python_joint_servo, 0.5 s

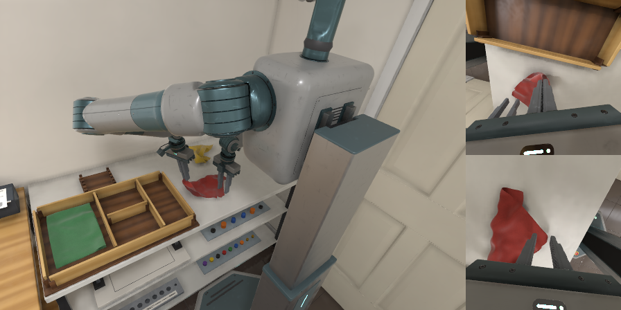R joints 45 25 -93 110 44 -84 -12, 385 -55 31, 0 0 -100, -98 -19 0, 34. L joints 69 30 -110 101 73 -56 5, 490 89 82, -9 -19 -98, 93 32 -15, 2. Torso joints 929. Base. Camera -319 550 855, 62 -56 -56, -60 -79 12
right.servo_j([0.783, 0.430, -1.630, 1.917, 0.761, -1.471, -0.204])
right.gripper.move(0.034)
left.servo_j([1.210, 0.530, -1.911, 1.766, 1.275, -0.975, 0.089])
left.gripper.move(0.002)
torso.move(0.929)
base.move(0.000, 0.000, 0.000)

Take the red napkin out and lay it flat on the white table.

right.servo_j([0.752, 0.413, -1.637, 1.857, 0.736, -1.429, -0.208])
left.servo_j([1.210, 0.530, -1.911, 1.765, 1.276, -0.975, 0.087])
left.gripper.move(0.001)
